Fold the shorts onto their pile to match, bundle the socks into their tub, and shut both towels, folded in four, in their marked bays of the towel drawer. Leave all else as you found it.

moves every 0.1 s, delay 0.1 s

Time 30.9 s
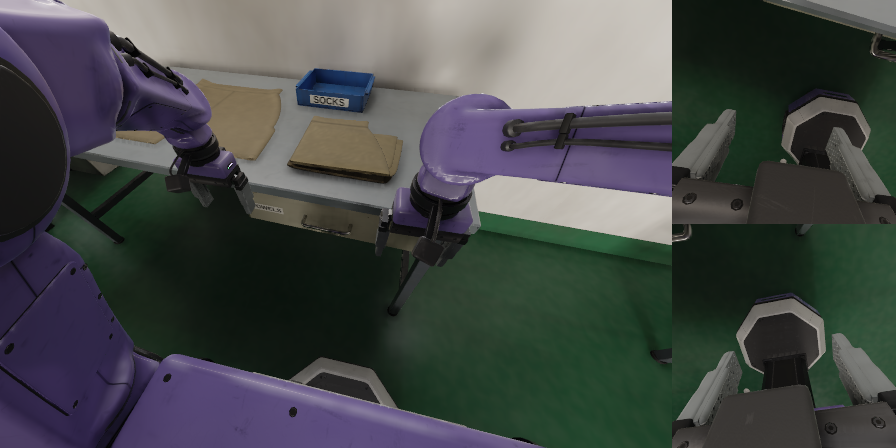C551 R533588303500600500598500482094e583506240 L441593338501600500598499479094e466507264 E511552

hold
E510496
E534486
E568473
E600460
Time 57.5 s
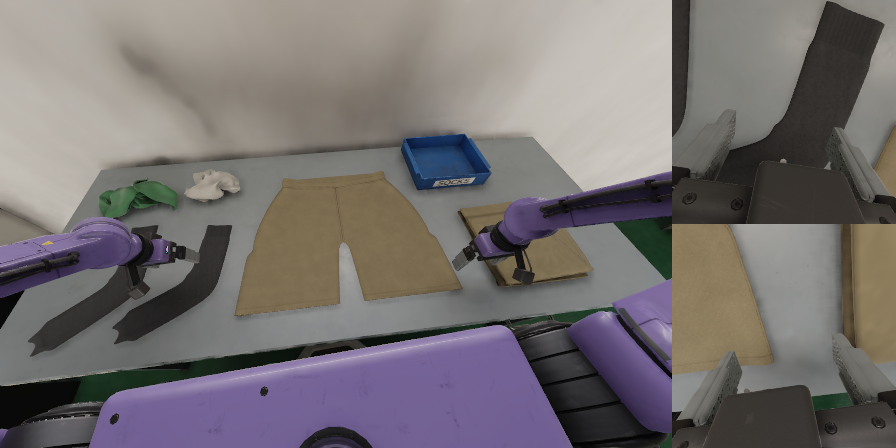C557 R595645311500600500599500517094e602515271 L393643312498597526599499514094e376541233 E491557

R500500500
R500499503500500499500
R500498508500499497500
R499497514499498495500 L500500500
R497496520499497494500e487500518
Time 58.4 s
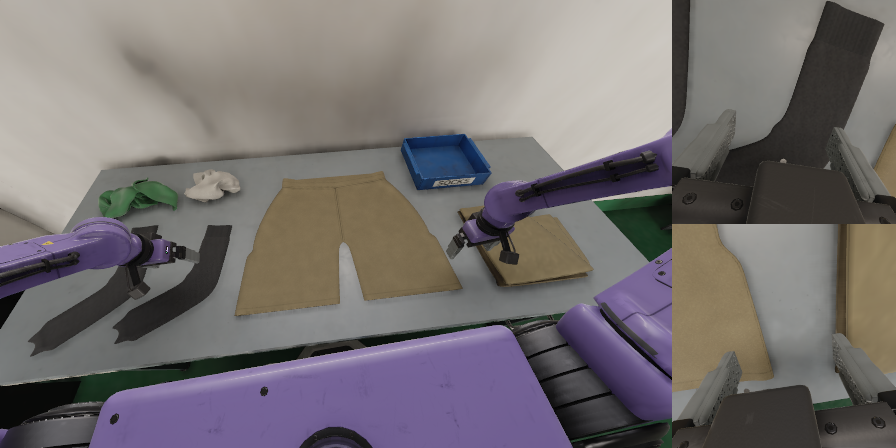C557 R591643323513599498597488523094e593516282 L393643312498597526599499514094e375541233 E491557

R453504542500493491500e466512540
R438508540500491492500e462516542
R422513536500491494500e460522543
R405519527500490497500e457528543
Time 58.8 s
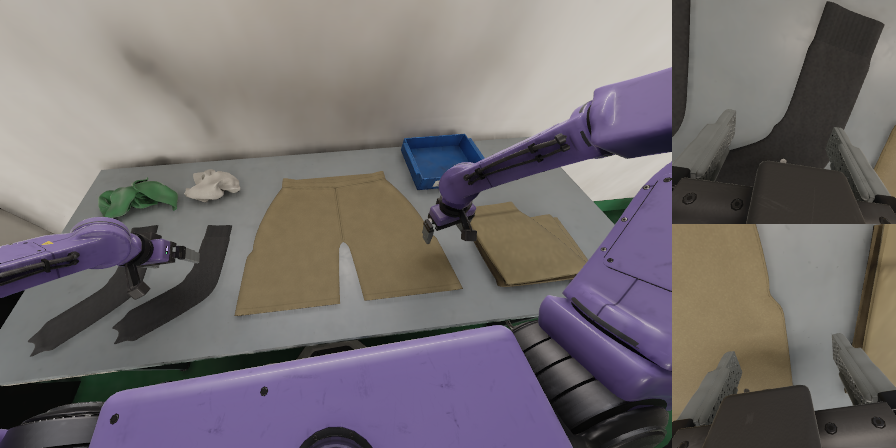C557 R573645336523597499592478531094e581520295 L393643312497597526599499514094e376541233 E491557

R389524516500491500500e456534541
R375526501499492503500e455539539
R365525485498493507500e455544535
R359522468496495511500e456548530
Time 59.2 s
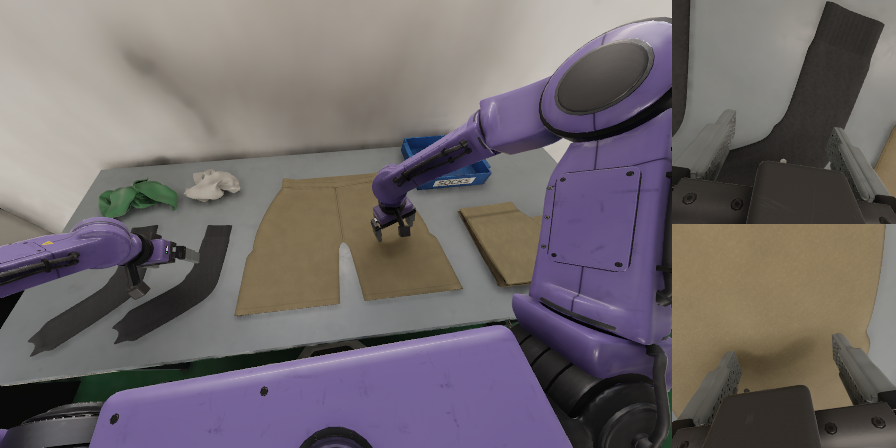C557 R535653338523597500589479540094e565533308 L393643312497597526599499514094e376541232 E491557

R359517452495498513500e457551525
R367512440495500510500e455556520
R382508433497501505500e452560514
R397504432501503502500e452561507
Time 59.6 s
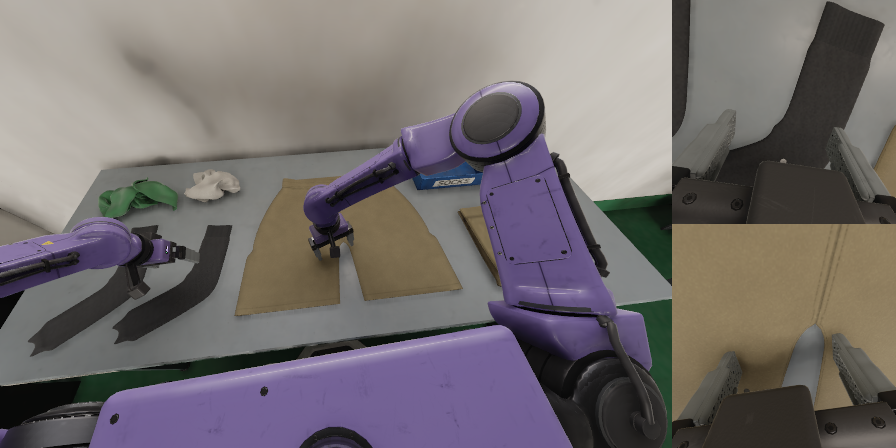C557 R491658321513599495590490543094e549550316 L393643312498597526599499514094e376541233 E491557

R408498434504506502500e453561500
R417491438505509504500e457557494
R426484444505511506500e461551489 Le500500500
R435480451504513507500e466545486
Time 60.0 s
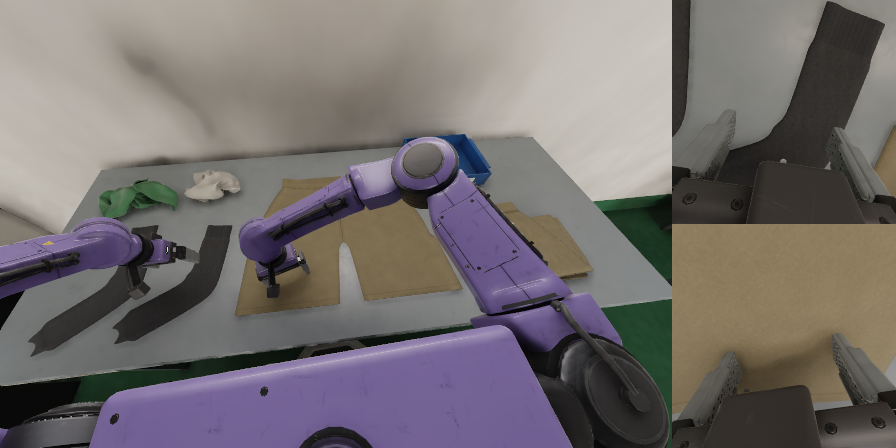C557 R462657300511599498593491535094e534569315 L393643312498597526599499514094e376541233 E491557

R445478459503513507500e472539485
R454478466502513507500e477534485
R464480474502512506500e481526486
R474484481501510505500e486519489
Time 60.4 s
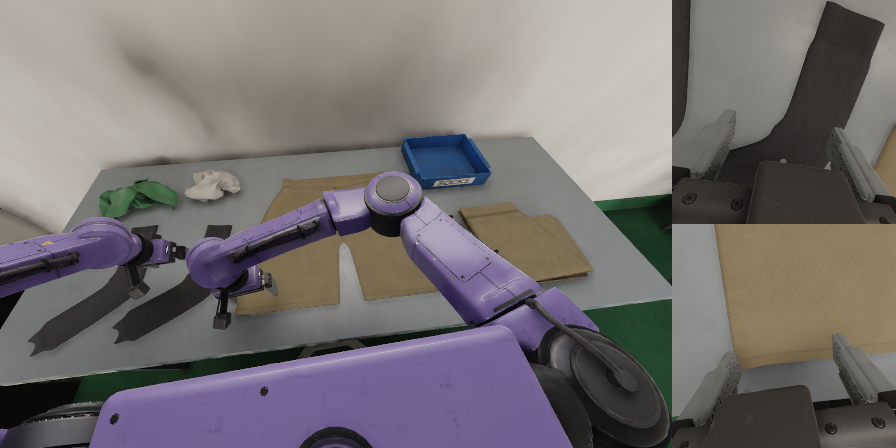C557 R445649288503600499598497520094e525581309 L393643312498597526599499514094e376541233 E491557

R483489488501507504500e490512492
R490494494500504502500e494507495
R496497497500502501500e498503498
Re499502499
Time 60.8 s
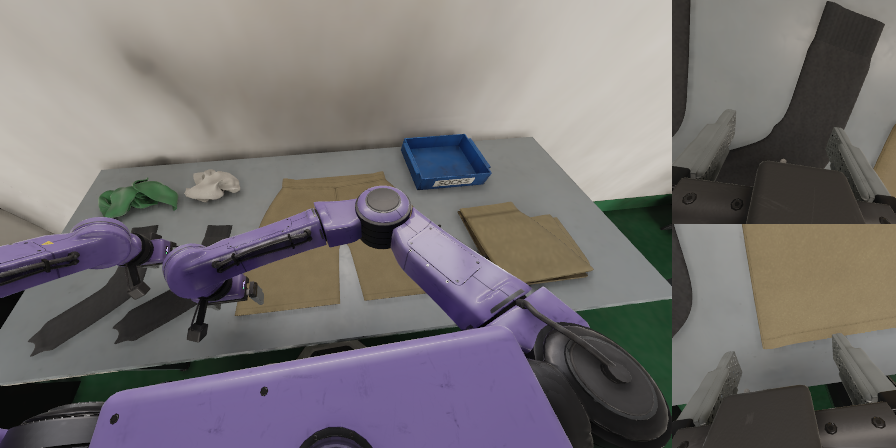C557 R441646285501600499599500514094e523584307 L393643312498597526599499514094e376541233 E491557

hold
R500500500
hold
R500502500500500500480
R499511502
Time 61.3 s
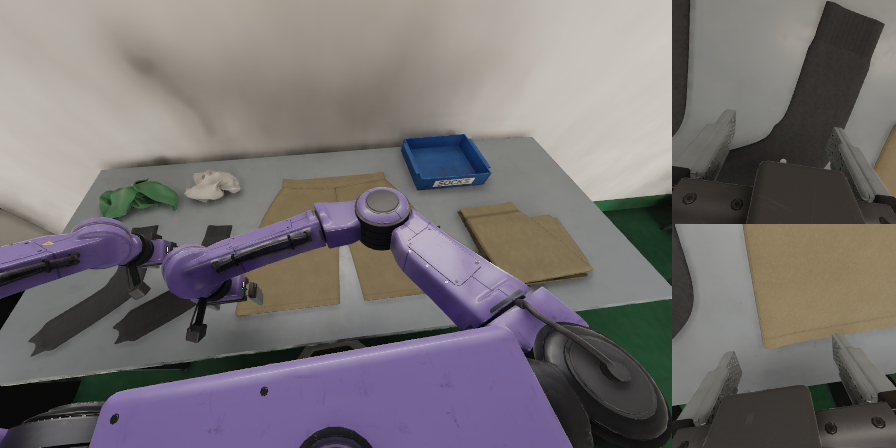C557 R441646285500600500599500514094e523585307 L393644312498597526599499514094e376541233 E491557

R498521504500500500468
R498526505e499515496
R498526504e500515496
R499522502e500514496
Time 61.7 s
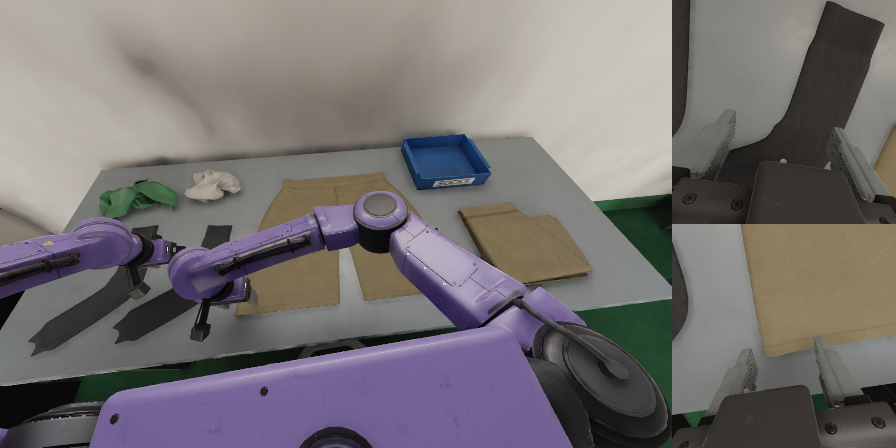C557 R440653286501600500599500513060e522588306 L393643312498597526599499514094e376541233 E491557

R499519501
R499516500
R499513499
R500509499
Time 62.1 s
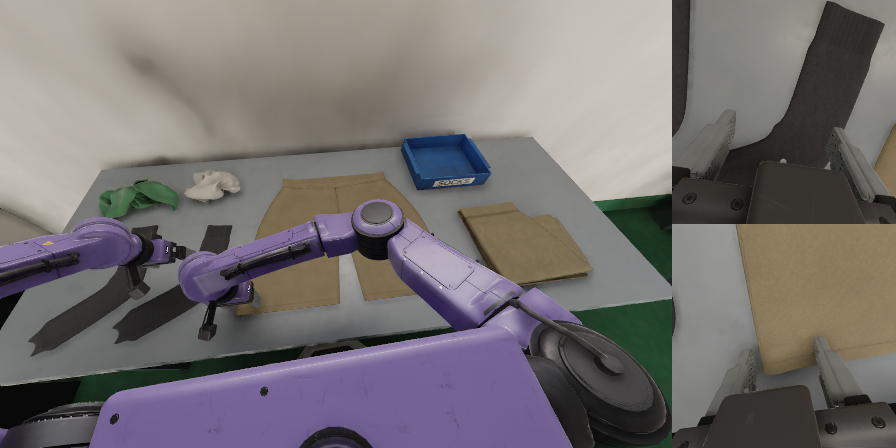C557 R440659286501600500599500514060e522591305 L393643312498597526599499514094e376541233 E491557

hold
hold
hold
R500502500
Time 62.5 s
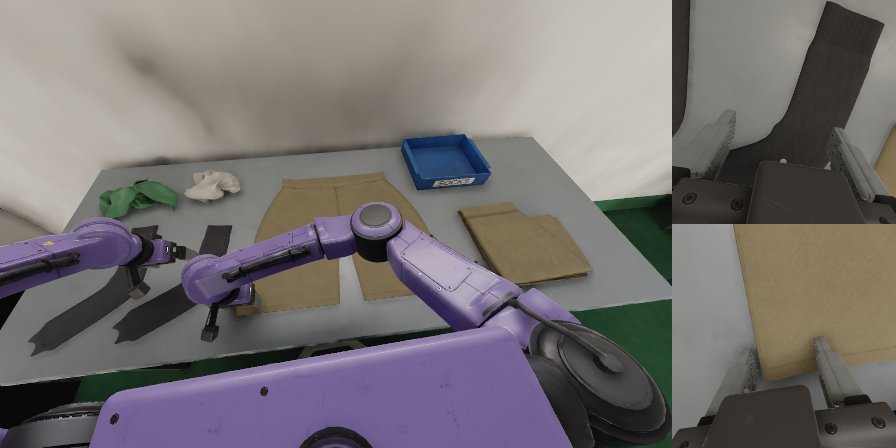C557 R440661286501600500599499514060e522592305 L393643312498597526599499514094e376541233 E491557

R500503499
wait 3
R502502500500500501492
R503502500500500501483
R505502501
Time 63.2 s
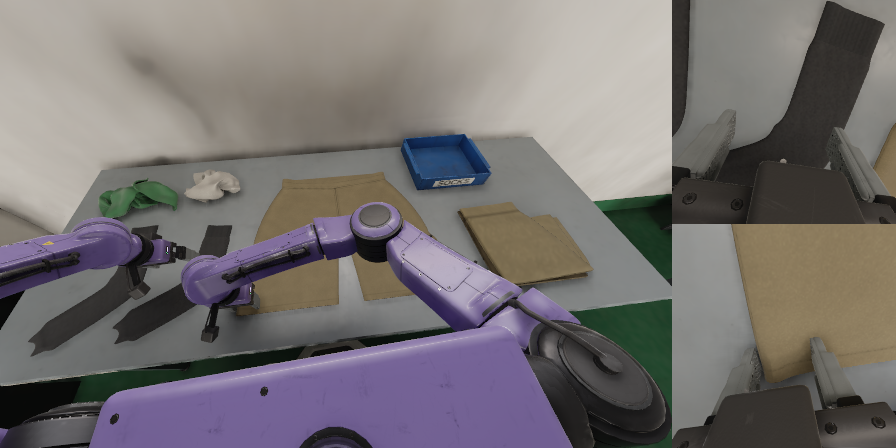C557 R440661286501600500599499514043e522592305 L393643312498597526599499514094e376541233 E491557

R505502501500500500490
R506502502500500500490
R505502502500500500490
R506502502500500500490
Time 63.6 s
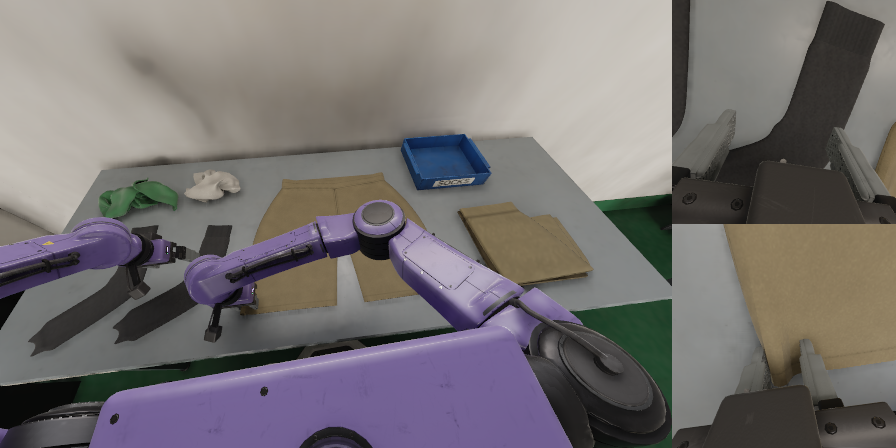C557 R442661286501600500599499514023e523591306 L393643312498597526599499514094e376541233 E491557

R506503501500500500490e507505503
R506503501500500500490
R506503501500500500494
R506503502
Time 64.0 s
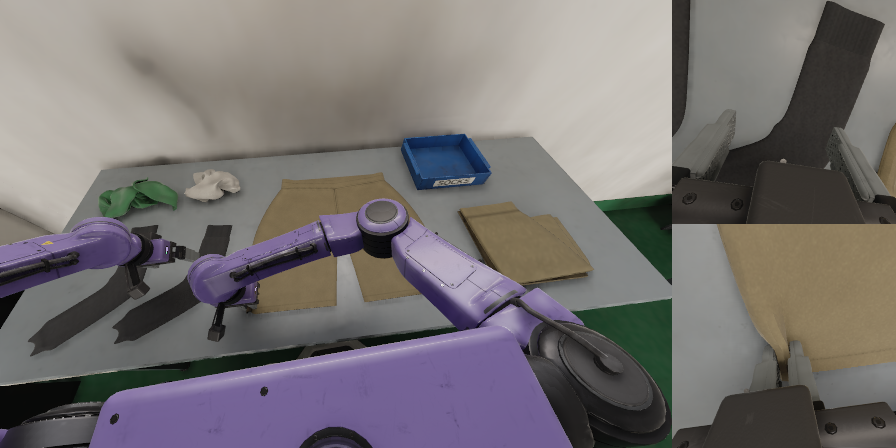C557 R443660286500600500599500514010e525592307 L393643312498597526599499514094e376541233 E491557

R506503502500500500495
R506503502500500500495
R506503502
hold
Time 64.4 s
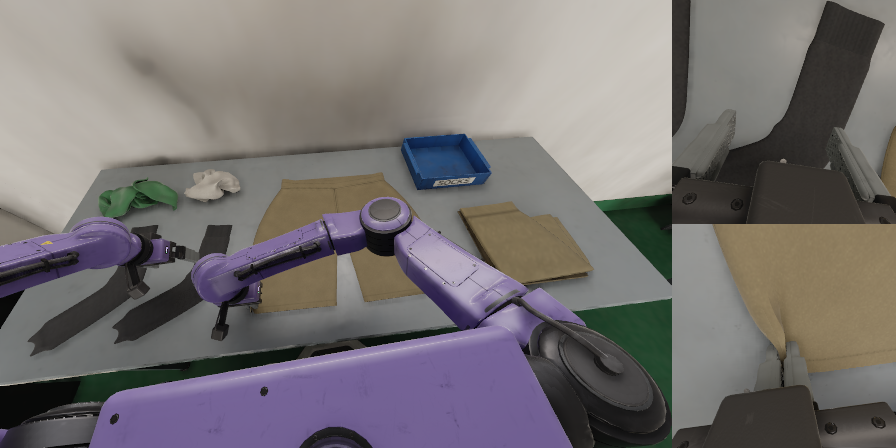C557 R445660287500600500599500514007e526591308 L393643312498597526599499514094e376541233 E491557

hold
hold
R502503501
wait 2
L508498518502500500497e506492520
L516497535505501501494e509491535
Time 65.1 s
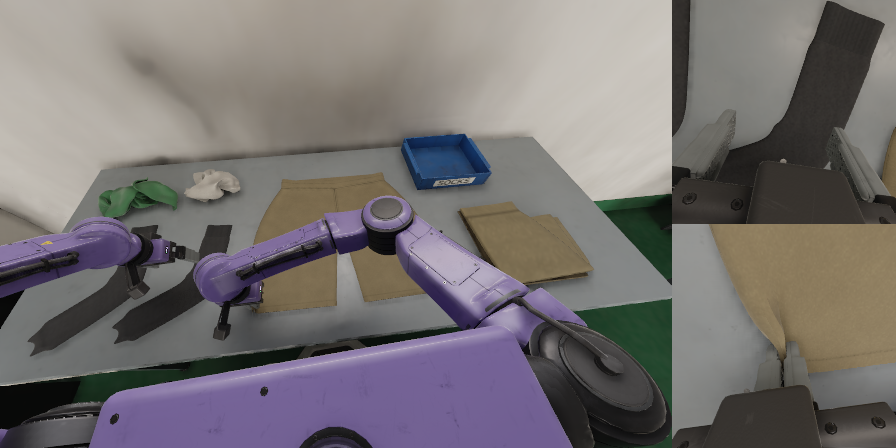C557 R445660287500600500599500514007e527591308 L393643312498597526599499514093e376541234 E491557

L524496550507501501500e512492547
L528496555508501501496e514496548
L529496555508501501500e517497547
L529496554508501500497e519498546
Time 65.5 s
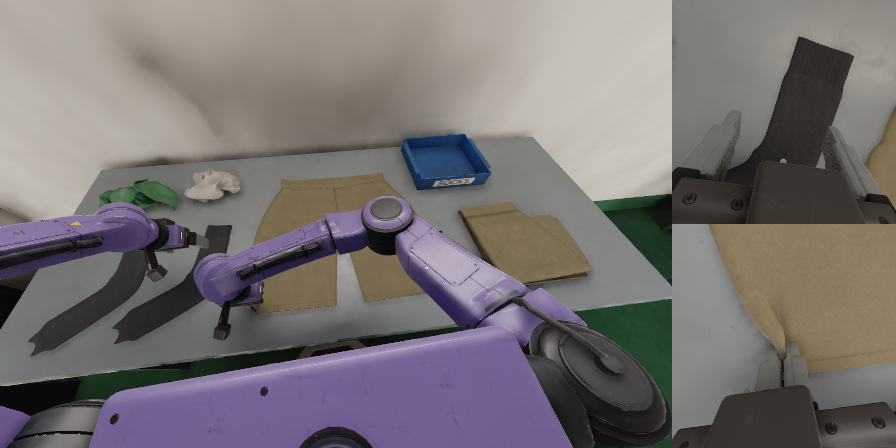C557 R445661287500600500599500514007e527592308 L400642327496595532599500513084e381538250 E491557

L531497553508501500500e522499545
L533497552509501500497e524499543
L534498551509502501500e526501541
L534498549509502501497e527503539
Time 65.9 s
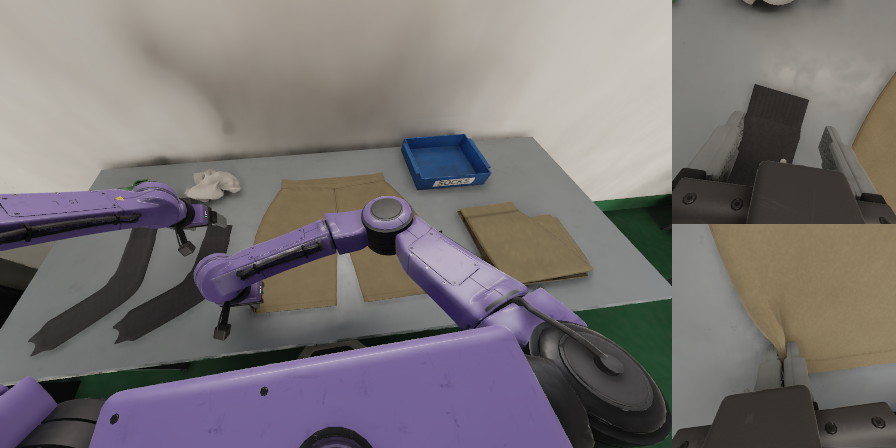C557 R445661287500600500599500514007e527591308 L410641344496591540599499512078e388538265 E491557

L534499548508501501500e529505538
L535499548508501501497e529507536
L536499548507501500500
L538499547507501500497
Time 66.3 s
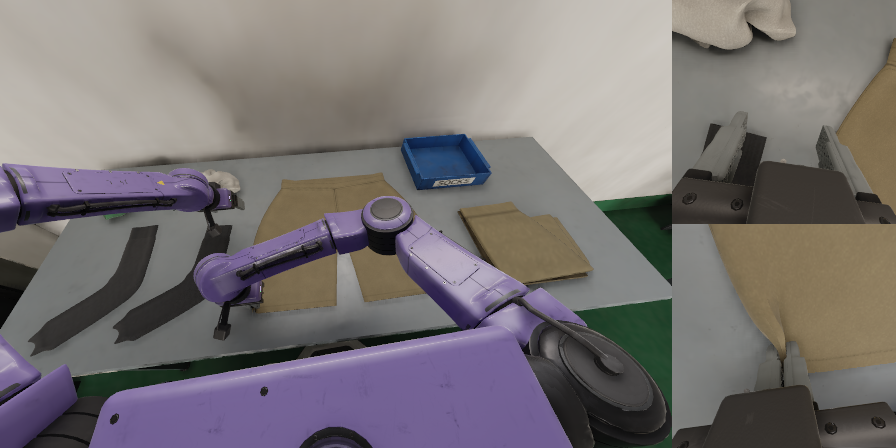C557 R445661287500600500599500514007e527591308 L421641360495588548599500511072e398540277 E491557

L539500544506500500500
L539501542506500501497
L540503541506500501500
L541505542506500500497e536521527
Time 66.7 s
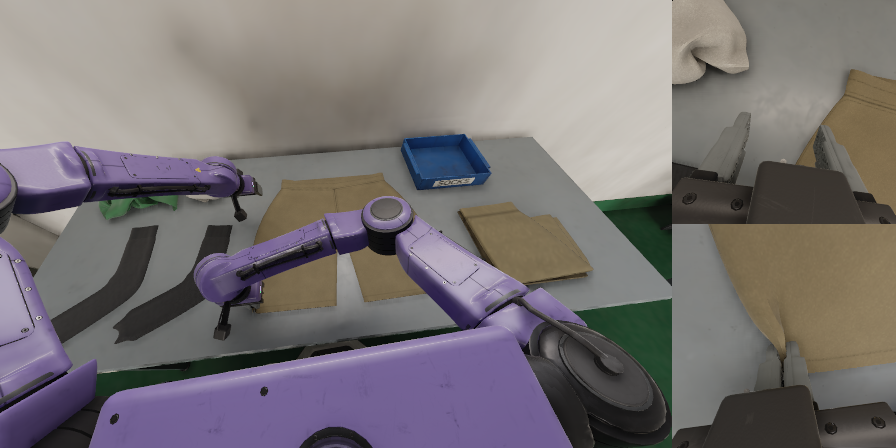C557 R445661287500600500599500514007e527592308 L433641375494584553599500511066e410544288 E491557

L543507541505500500500e536525525
L544507539505500500497e536526522
L546507537505500501500e539527520
L544506534506500501500
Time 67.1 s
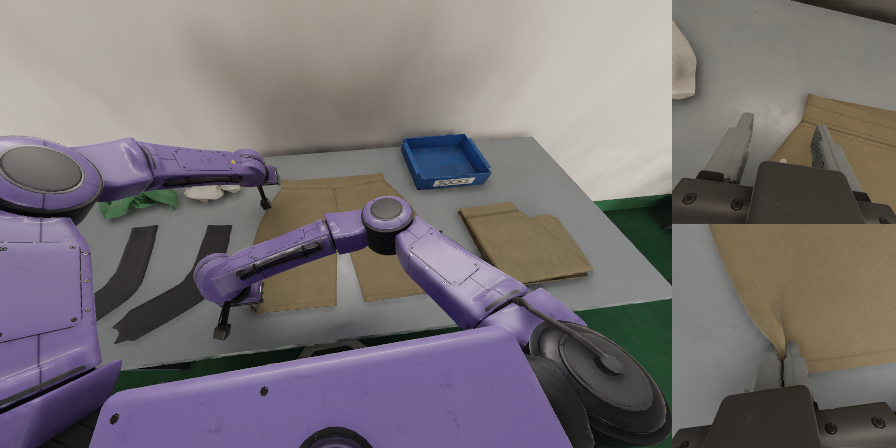C557 R445660287500600500599500514007e527591308 L447643388494581558599500511060e422552296 E491557

L533504524
hold
hold
hold
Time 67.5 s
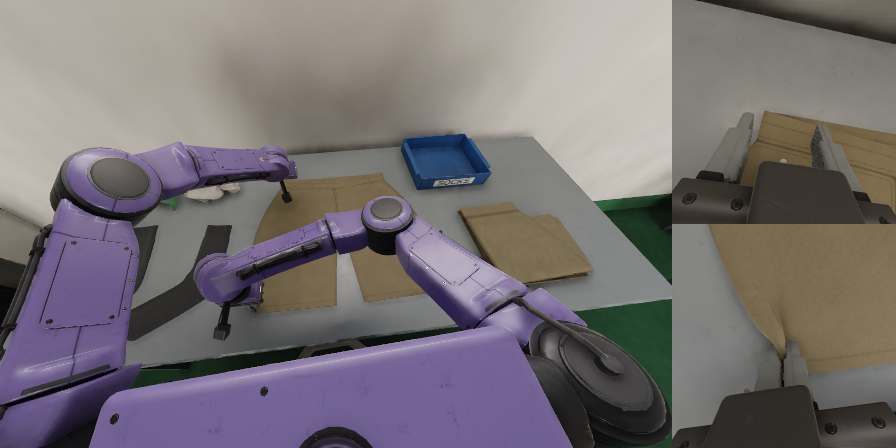C557 R445660287500600500599500514007e527591308 L457645395494579561599500511060e429557298 E491557

L500500501
hold
hold
L498513503
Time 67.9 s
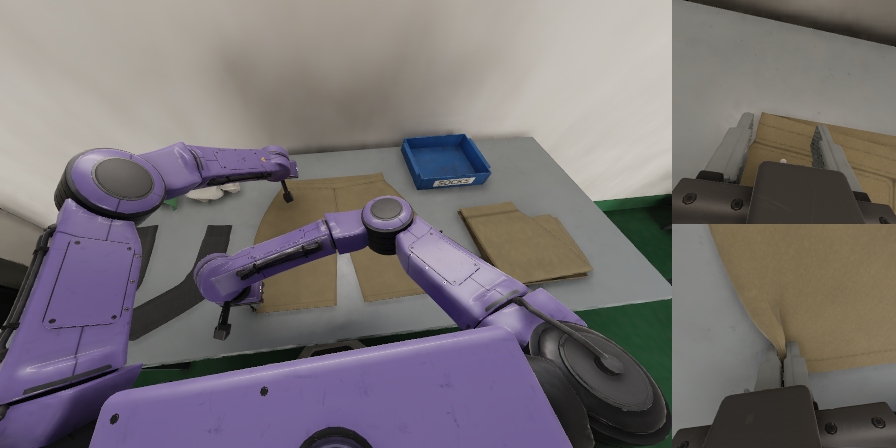C557 R445660287500600500599500514007e527591308 L457645395494579561599500511060e429557299 E491557

L497524504
L497530504
L498527503
L498521502
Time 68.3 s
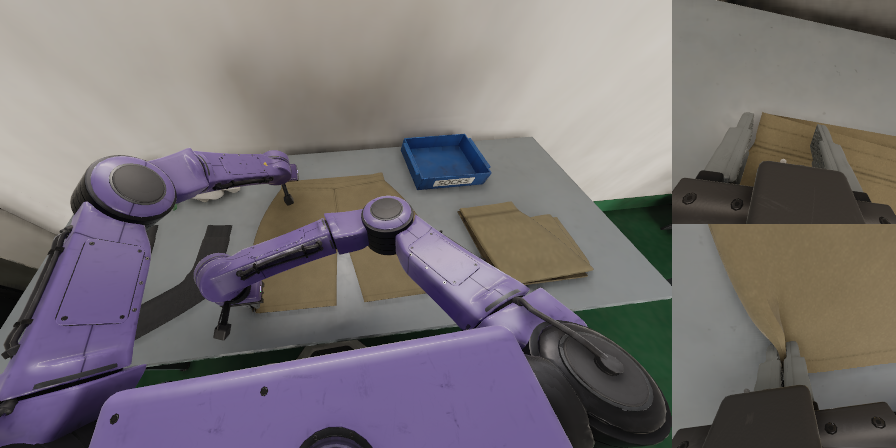C557 R445660287500600500599500514007e527591308 L457652396494579561599500511060e431563300 E491557

L499517500
hold
L500505500
hold
